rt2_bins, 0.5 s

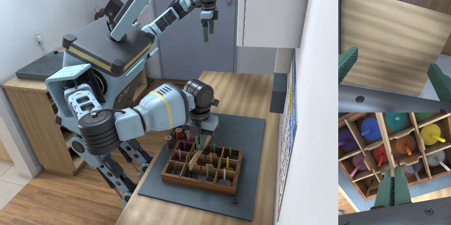R 505 -256 127, 1 0 -100, 99 -15 1, 3. L 401 344 308, 0 0 -100, 0 100 0, 110. Base. Camera 700 -957 751, -33 77 -55, 94 33 -9

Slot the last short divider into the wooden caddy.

0 130 135 102 128 128 155 255 128 128 128 128 128 128 0 128 128 128
